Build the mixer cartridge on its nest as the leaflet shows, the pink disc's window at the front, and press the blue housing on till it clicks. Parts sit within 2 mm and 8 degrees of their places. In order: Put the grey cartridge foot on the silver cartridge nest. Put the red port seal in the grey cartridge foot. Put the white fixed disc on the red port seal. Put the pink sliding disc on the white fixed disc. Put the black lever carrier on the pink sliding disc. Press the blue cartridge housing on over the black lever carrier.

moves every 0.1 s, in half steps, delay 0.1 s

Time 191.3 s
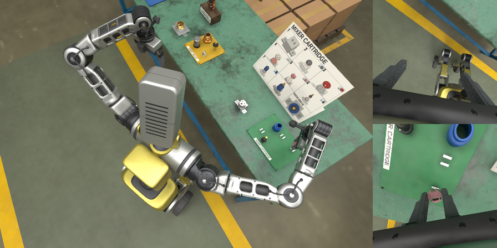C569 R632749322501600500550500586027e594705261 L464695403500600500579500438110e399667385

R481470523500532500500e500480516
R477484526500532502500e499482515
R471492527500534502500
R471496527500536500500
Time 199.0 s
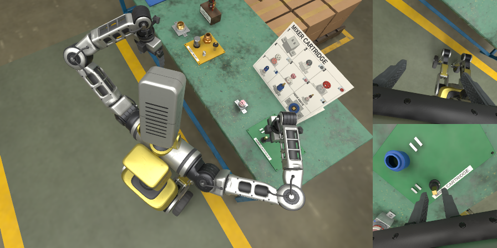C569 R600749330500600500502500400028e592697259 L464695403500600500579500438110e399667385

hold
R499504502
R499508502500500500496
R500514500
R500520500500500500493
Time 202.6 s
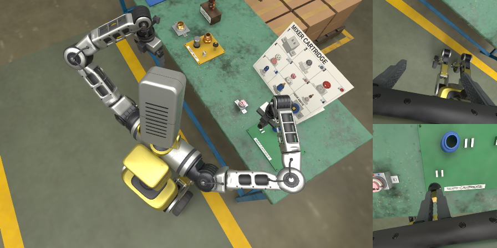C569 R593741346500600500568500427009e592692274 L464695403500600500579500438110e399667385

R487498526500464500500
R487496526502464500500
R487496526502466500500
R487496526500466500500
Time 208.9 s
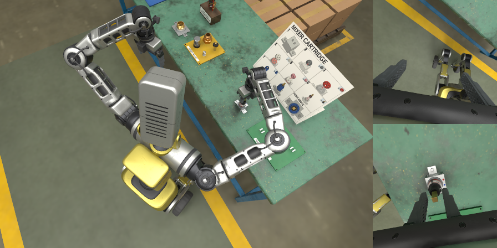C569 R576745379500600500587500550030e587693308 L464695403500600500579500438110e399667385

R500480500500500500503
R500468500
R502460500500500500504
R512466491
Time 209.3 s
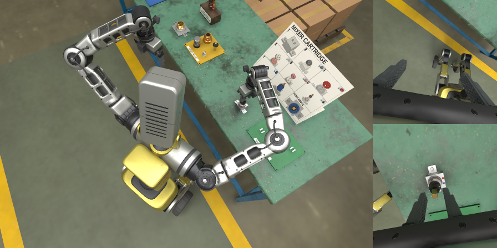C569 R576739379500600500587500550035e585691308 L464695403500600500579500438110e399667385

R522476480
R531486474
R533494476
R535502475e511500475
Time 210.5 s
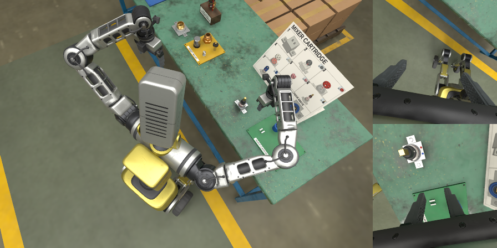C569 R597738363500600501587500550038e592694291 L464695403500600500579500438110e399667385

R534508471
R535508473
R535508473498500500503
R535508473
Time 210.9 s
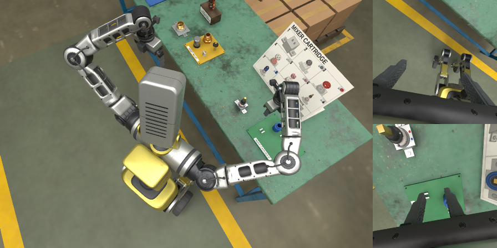C569 R605740357500600500587500550038e594696286 L464695403500600500579500438110e399667385

R535510473
R535510473
R533508476
R532512478
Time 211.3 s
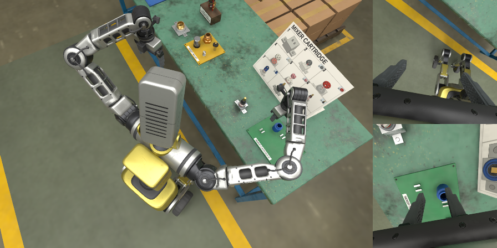C569 R613742351500600500587501550041e595698282 L464695403500600500579500438110e399667385

R528520479
R523530482
R518536488e501506487
R509534494e503508493
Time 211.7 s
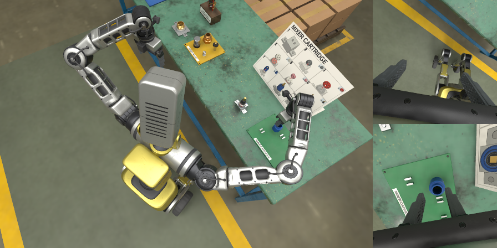C569 R618747347499600500587501550041e595700279 L464695403500600500579500438110e399667385

R501524498e503508495
R500512500
R500504500
hold
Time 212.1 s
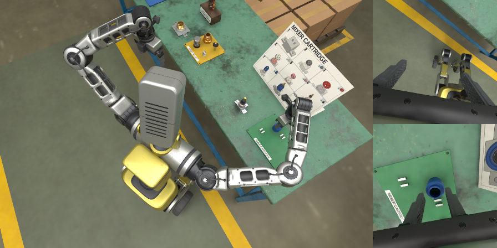C569 R619752347500600500587500550041e596701279 L464695403500600500579500438110e399667385

hold
R500502500
R502504500
R502506500
R500508500
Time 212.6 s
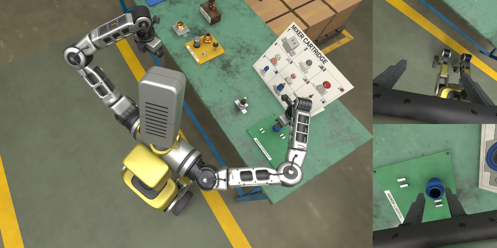C569 R619752347500600500587500550041e596702279 L464695403500600500579500438110e399667385

R498510500
R500510500
R500508502
R500506502
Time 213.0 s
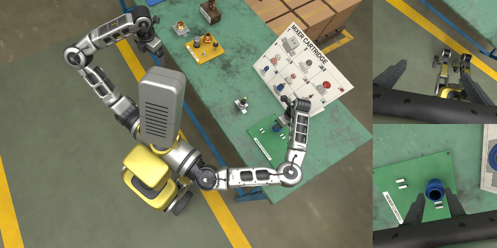C569 R619754347500600500587500550041e596703279 L464695403500600500579500438110e399667385

hold
hold
R500500500500500500460
hold
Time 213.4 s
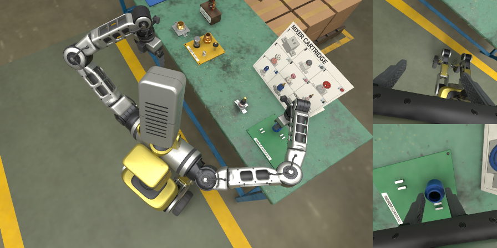C569 R619755347500600500587500550041e596703279 L464695403500600500579500438110e399667385

hold
hold
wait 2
R500490500
R500476500
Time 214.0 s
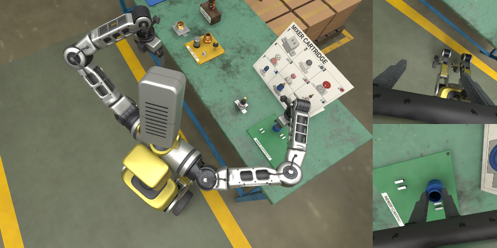C569 R619755347500600500587501550027e596702279 L464695403500600500579500438110e399667385

R495462503
R490456509
R483456514
R475456516
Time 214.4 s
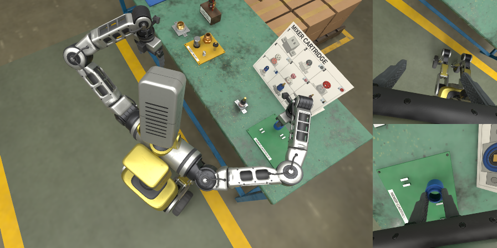C569 R618746348500600500587500550027e595699281 L464695403500600500579500438110e399667385

R474456519
R476456520
R476458520
R474460520
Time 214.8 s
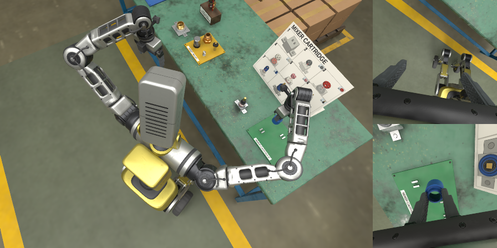C569 R612736352500600500587500550027e594695285 L464695403500600500579500438110e399667385

R470466521
R467472524
R463482527e488482519
R459488528
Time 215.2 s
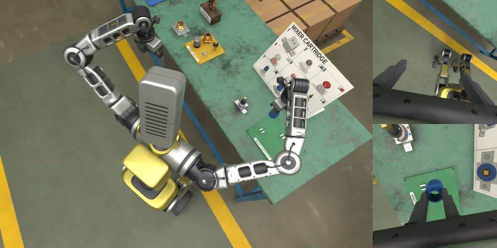C569 R605729357500600500587500550027e591691289 L464695403500600500579500438110e399667385

R457490528
R457490528
R458490530
R458490530
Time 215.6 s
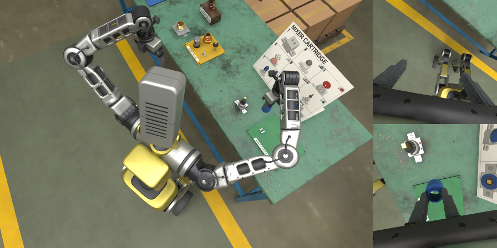C569 R596727364500600500587500550027e589689295 L464695403500600500579500438110e399667385

R458490530
R456490531
R456492531
R456496533
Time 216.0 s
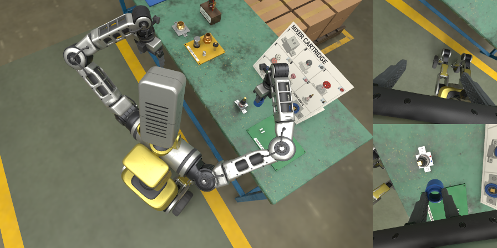C569 R586725371500600500587500550027e586686302 L464695403500600500579500438110e399667385

R458502532
R460506532
R472512523
R485518514502500500500e496498507
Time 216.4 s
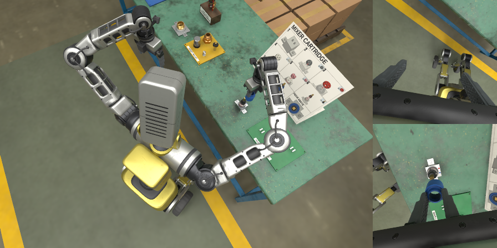C569 R577726378500600499587500550027e583686308 L464695403500600500579500438110e399667385

R495518505
R498514500
R500520500
R502526500
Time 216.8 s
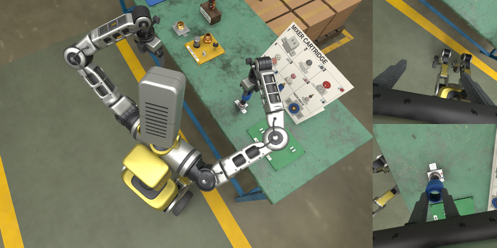C569 R576729379500600500587500550027e583687308 L464695403500600500579500438110e399667385

R502528500
R500528500
R500528502
R500528500
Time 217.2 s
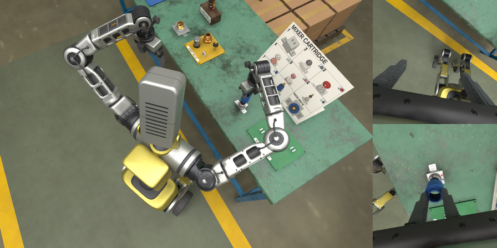C569 R576736379500600500587500550027e585689308 L464695403500600500579500438110e399667385

R500522500
R500514500
R500508500
hold
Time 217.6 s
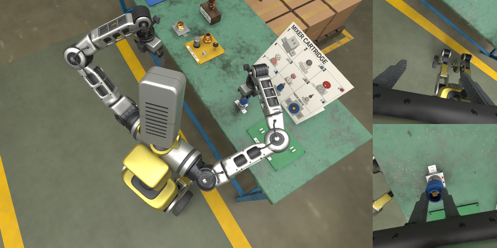C569 R576740379500600500587500550027e586691308 L464695403500600500579500438110e399667385

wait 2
R500500500
R500502500
R500506500498500500500
R500510500499500502500
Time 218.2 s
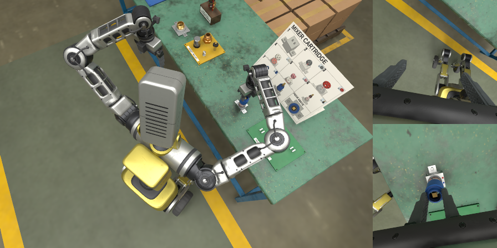C569 R576741379500600500587500550027e586691308 L464695403500600500579500438110e399667385

R500510500
R500508500
R500508500
R500508498
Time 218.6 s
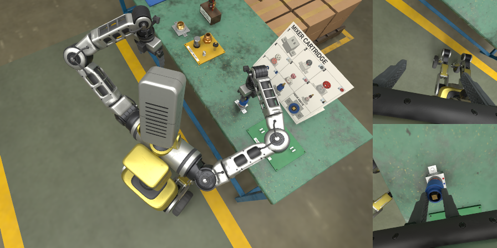C569 R576743379499600500587501550027e586692308 L464695403500600500579500438110e399667385

hold
R500502500498500500500
hold
hold
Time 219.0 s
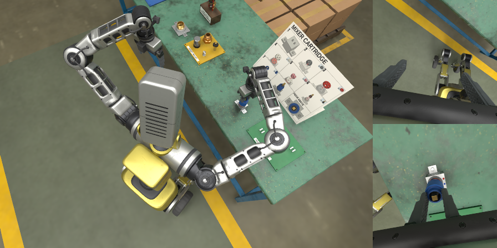C569 R576744379499600499587502550027e586693308 L464695403500600500579500438110e399667385

hold
R500502500
hold
R500504500
R500504502
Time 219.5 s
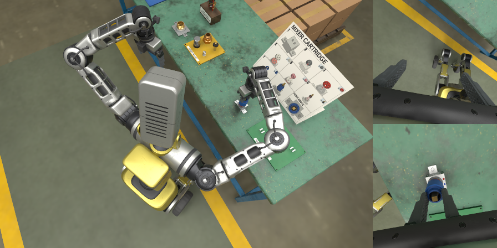C569 R576744379499600499586502550027e586693308 L464695403500600500579500438110e399667385

R500504502
R500506500
hold
R500504500
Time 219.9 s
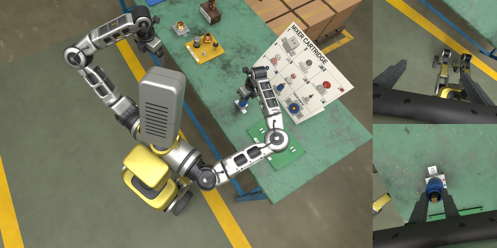C569 R576745379499600499586502550027e586693308 L464695403500600500579500438110e399667385

R500504500
R500504500
hold
hold
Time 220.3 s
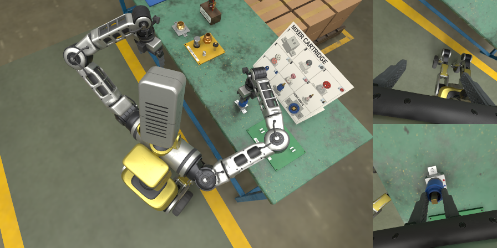C569 R576746379499600499587502550027e586694308 L464695403500600500579500438110e399667385

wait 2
R500502500
hold
R500504498
R500504498
R500504500
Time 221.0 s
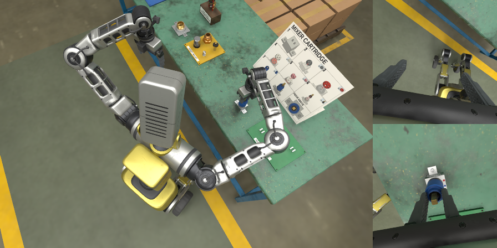C569 R576747379499600499587502550027e587694308 L464695403500600500579500438110e399667385

R500504500
R500506500
R500506500
R500504498
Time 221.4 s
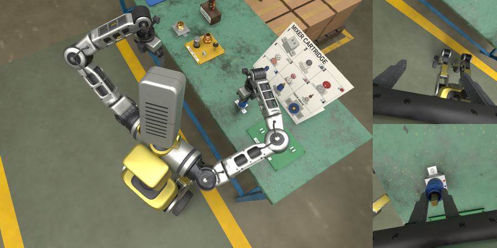C569 R576748379499600499587502550027e587695308 L464695403500600500579500438110e399667385

R500502498
R500502498
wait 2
R500504500
hold
R500506500
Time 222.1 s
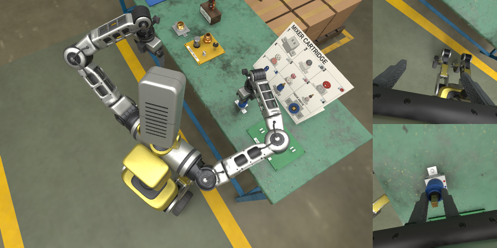C569 R576748379499600499587502550027e587695308 L464695403500600500579500438110e399667385

R500506500
R500508500
R500510500
hold
R500512500
R500514500
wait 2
R500516502
hold
R500518502
hold
R499520502
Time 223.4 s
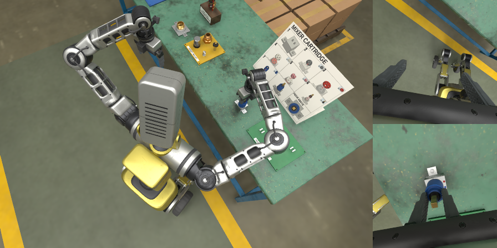C569 R576749379499600499587501550028e587695308 L463695403500600500579500438110e399667385

R499522502
R499522502
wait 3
R498520500
R500518500
R500516500
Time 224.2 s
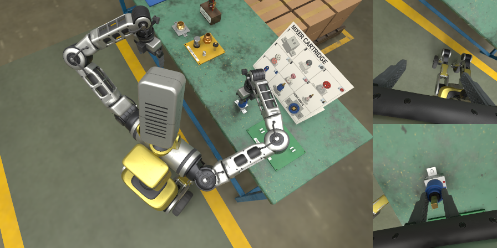C569 R576749379500600500587501550027e587695308 L463695403500600500579500438110e399667385

R500512500
R500510500
R498508500
R498506500
R498504500
R500502500
R500498498
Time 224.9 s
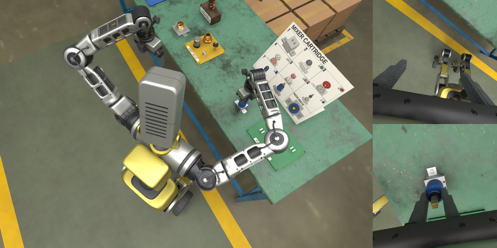C569 R576749379499600499587501550027e587695308 L464695403500600500579500438110e399667385

R500496498
hold
R498494499
hold
hold
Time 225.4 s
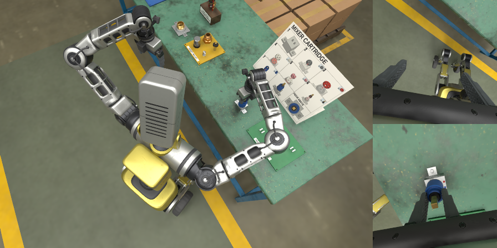C569 R576748379499600499587501550027e587695308 L464695403500600500579500438110e399667385

hold
R500500500
hold
R500502498500500500500
hold
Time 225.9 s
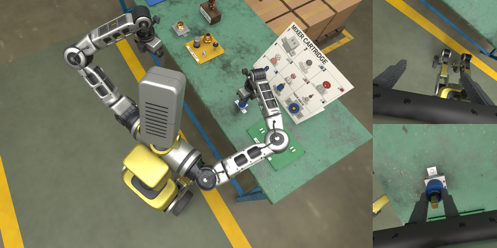C569 R576748379499600499587501550027e587695308 L464695403500600500579500438110e399667385

R500502498
R500502500500500498500
hold
R500502500
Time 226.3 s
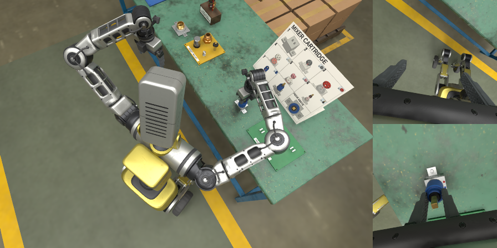C569 R576749379500600500587500550027e587695308 L464695403500600500579500438110e399667385

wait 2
R500500500500500500523
hold
R500502500
hold
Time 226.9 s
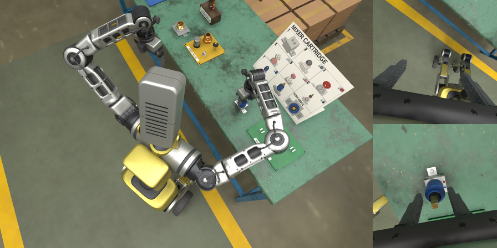C569 R576749379500600500587500550050e587695308 L464695403500600500579500438110e399667385

R500494500500500500504
R500484500
R500470502500500500507
R499458502
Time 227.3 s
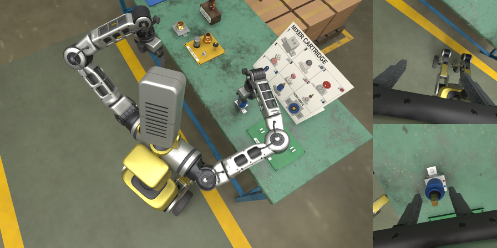C569 R576745379500600500587500550061e587694308 L464695403500600500579500438110e399667385

R498452500500500500508e489474498
R498452499
R501454494500500500506
R505456486
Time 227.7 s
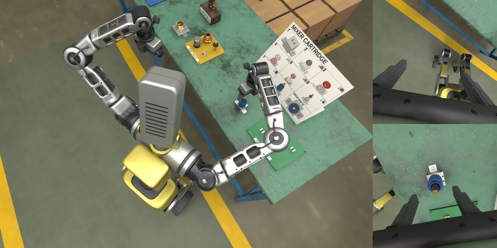C569 R576735379500600500587500550075e584689308 L464695403500600500579500438110e399667385

R507458478500500500506
R505456478
R503456479500498500506
R503456479
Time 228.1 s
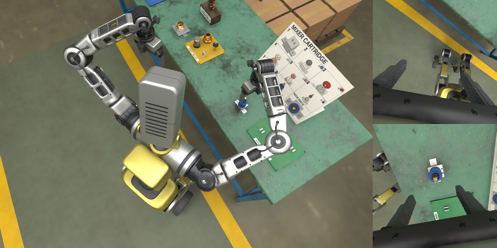C569 R577725374500600500586500551087e584685304 L464695403500600500579500438110e399667385

R505464478
R505472485
R502482489
hold
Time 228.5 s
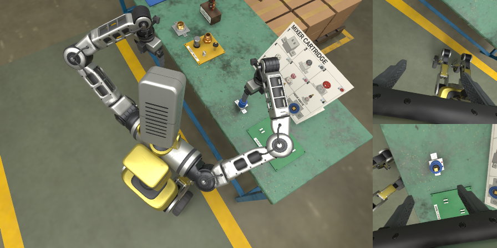C569 R578718370500600500586500551087e584683301 L464695403500600500579500438110e399667385

R500498500500500500503
hold
hold
hold
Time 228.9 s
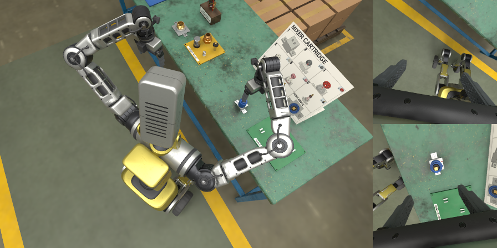C569 R578718370500600500586500551090e584683301 L464695403500600500579500438110e399667385

hold
hold
hold
hold
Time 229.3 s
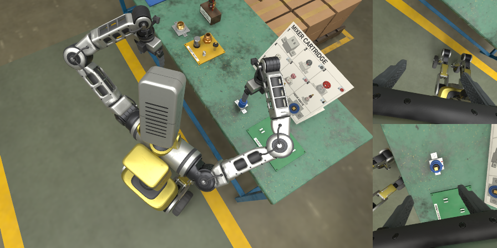C569 R578718370500600500586500551090e584683301 L464695403500600500579500438110e399667385

hold
hold
hold
hold
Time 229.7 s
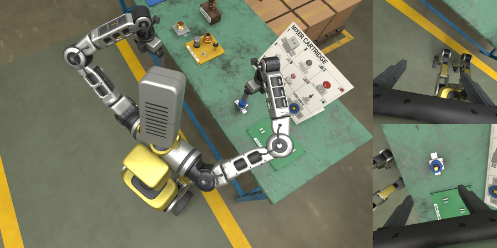C569 R578718370500600500586500551090e584683301 L464695403500600500579500438110e399667385

done
